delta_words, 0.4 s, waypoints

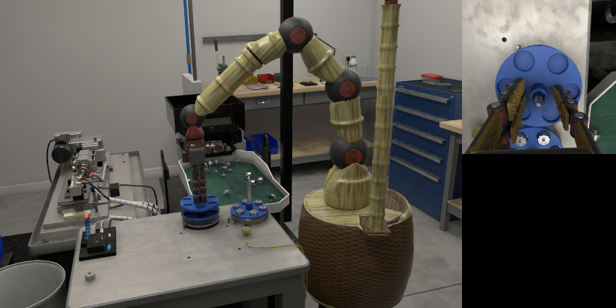R -137 586 1371, 0 100 0, -24 0 97, 42. Base. Camera 690, -1 31 95, 100 4 0

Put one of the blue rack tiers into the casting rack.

R down 4 tipaway 0 B500500500
